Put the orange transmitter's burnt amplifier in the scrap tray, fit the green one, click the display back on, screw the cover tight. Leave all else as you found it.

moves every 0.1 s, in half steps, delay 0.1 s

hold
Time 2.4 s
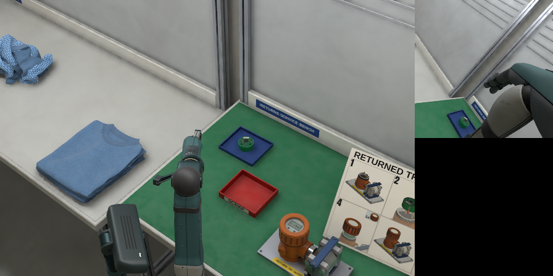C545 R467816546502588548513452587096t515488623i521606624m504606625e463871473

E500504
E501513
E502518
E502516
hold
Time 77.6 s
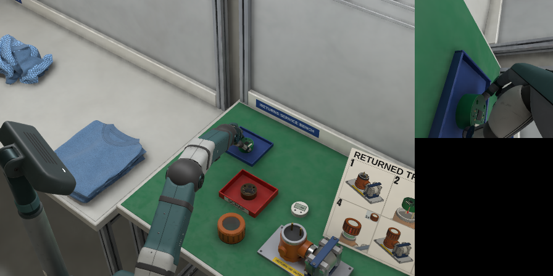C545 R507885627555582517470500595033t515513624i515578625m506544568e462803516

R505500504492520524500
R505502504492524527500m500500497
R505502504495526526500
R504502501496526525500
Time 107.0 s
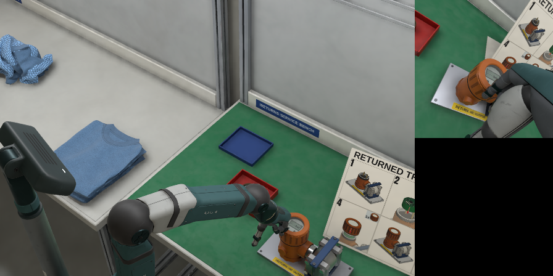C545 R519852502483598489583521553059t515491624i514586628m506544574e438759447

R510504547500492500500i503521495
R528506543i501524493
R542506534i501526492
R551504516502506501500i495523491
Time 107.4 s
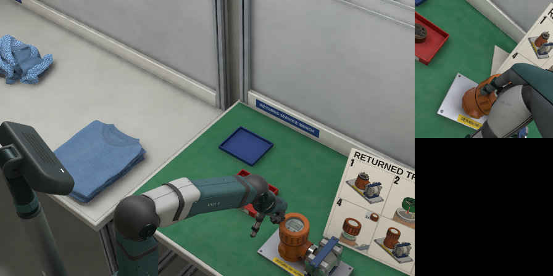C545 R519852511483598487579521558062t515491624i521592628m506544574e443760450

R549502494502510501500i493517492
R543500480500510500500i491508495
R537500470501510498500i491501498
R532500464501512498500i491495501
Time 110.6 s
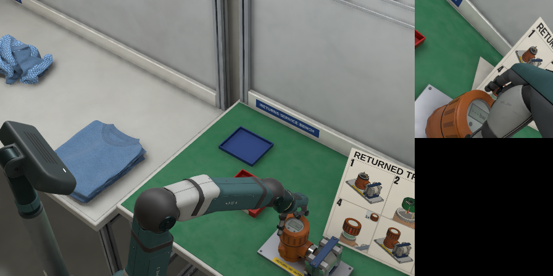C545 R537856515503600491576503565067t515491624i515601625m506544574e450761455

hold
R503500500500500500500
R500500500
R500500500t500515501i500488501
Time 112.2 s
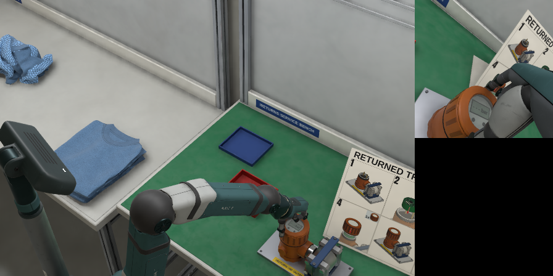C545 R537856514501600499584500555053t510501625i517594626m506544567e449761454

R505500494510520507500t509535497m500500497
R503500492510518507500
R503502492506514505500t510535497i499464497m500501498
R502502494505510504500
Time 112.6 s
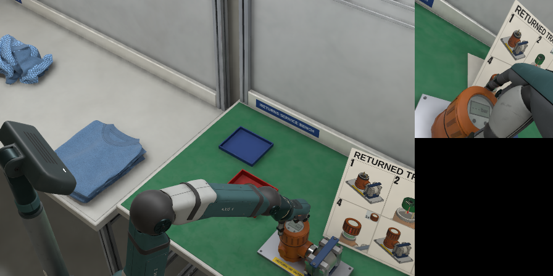C545 R537856514497600506589500545053t511502624i518594626m506544564e449761454

R502500494505508504500t511535497m500501499
R502500494503508502500
R502500494504508501500
R503500492506510502500
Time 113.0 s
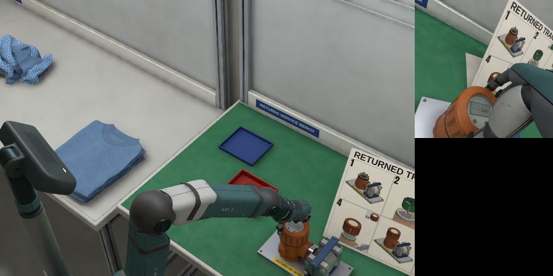C545 R537856514496600509591500541053t512502625i517594626m506545563e449761454

R503500492505510504500t512535497i500464498
R503500492505510504500
R500500500500500500500
Rt514535497i499465498
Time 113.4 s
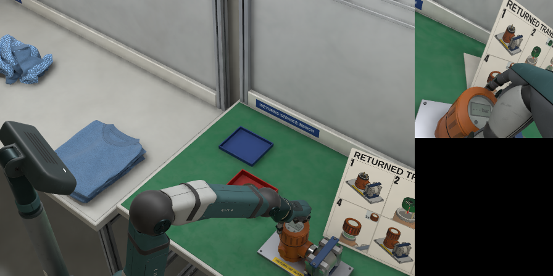C545 R537856514495599512593500538053t511502625i517594626m506545563e449761454

hold
hold
hold
Rt511529498i501470499
R502498494t505512501i500487501
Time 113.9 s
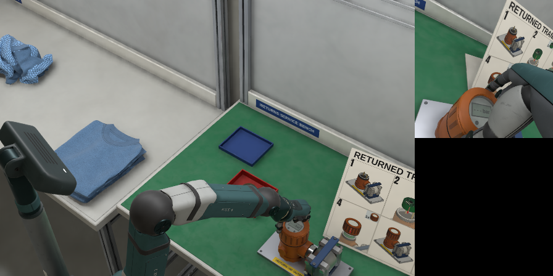C545 R536856515495599511592500540053t514502625i514594626m506545563e449761454

Rt500499500i500501500
R502494494t500497500i500503500
R504490491500502500500t500495500i500504500
R507484488t500489499i500508498m500499504
R506470489498500499500t501490499i501507498m500500506
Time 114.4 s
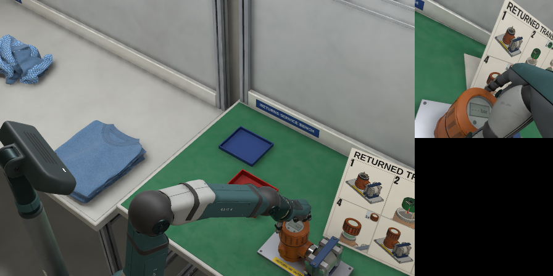C545 R537855514495599511592500539060t514498625i514600626m506545563e448760453

R499452492i501503499m500500506
R482430487497494498500m500500506
R467420478494490498500m500499505
R459426474492490497500m500499504
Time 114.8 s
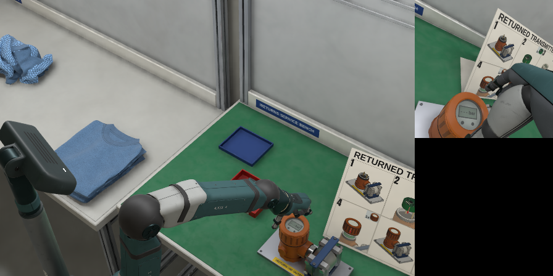C545 R535844511497600509591500541069t515489623i515602625m506544571e443760450

R464442478494492498500
R477466488
hold
hold
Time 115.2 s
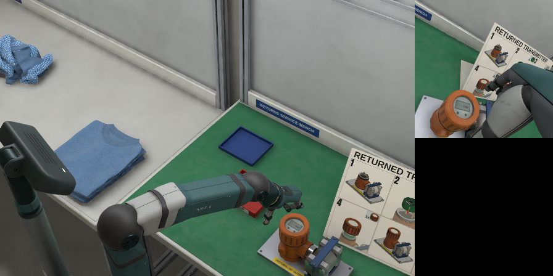C545 R529834507498600505589500545069t515489623i515602625m506543574e433760444

hold
hold
hold
hold
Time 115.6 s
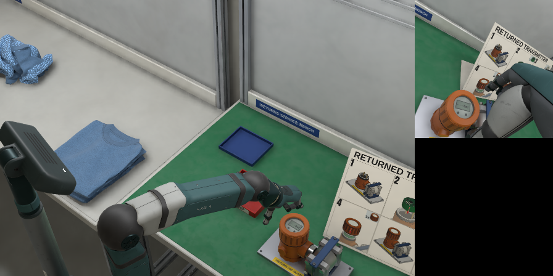C545 R529834507497600505589500545069t515489623i515602625m506543574e433760444

hold
hold
hold
hold
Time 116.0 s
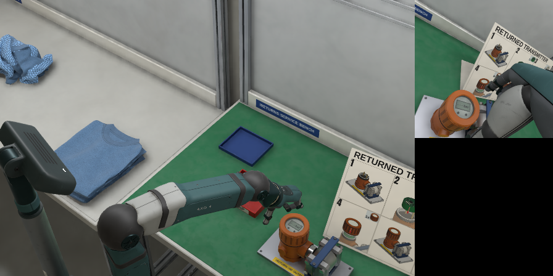C545 R529834507497600505589500545069t515489623i515602625m506543574e433760444

hold
hold
hold
hold
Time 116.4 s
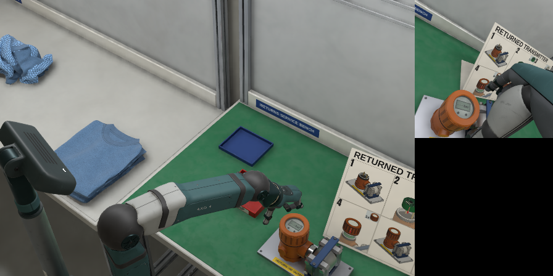C545 R529834507497600505589500545069t515489623i515602625m506543574e433760444

done
